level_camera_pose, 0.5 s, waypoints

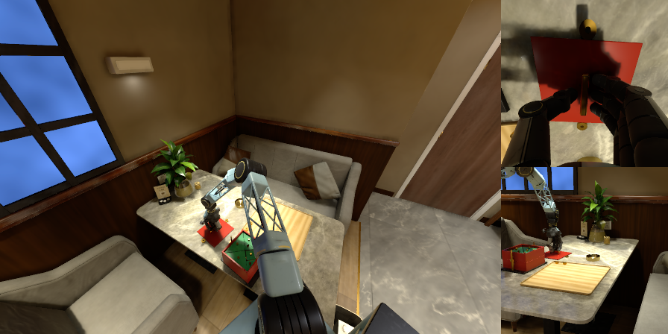R -265 1042 789, 0 100 0, -77 0 63, 23, tips 0 -24 175, 30 22 178, 0 22 178, -30 22 178. Base. Camera 1089, 0 55 84, 100 0 0
R434761447500600500423500563023t500500500i500500500m500500500r500500500 B500500500

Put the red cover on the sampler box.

R434762447500600500423500563010t500506501i500493500m500492500r500492500
